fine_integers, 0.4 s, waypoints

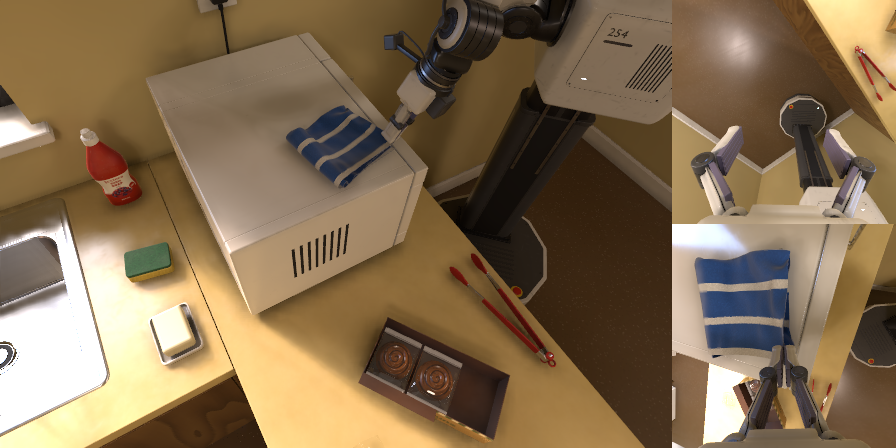R 480 -446 323, 3 -34 -94, -84 50 -21, 2. L 564 247 400, 0 0 -100, 0 -100 0, 96. Camera 1034 -419 844, -54 -12 -84, -27 96 4
48031,-44640,32343,14293,-25978,4741,153,56355,24725,40040,-31406,0,36,9600

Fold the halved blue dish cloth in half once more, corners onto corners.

47629,-44398,32351,14302,-25824,5107,1,56353,24762,40033,-31416,1,16,9600
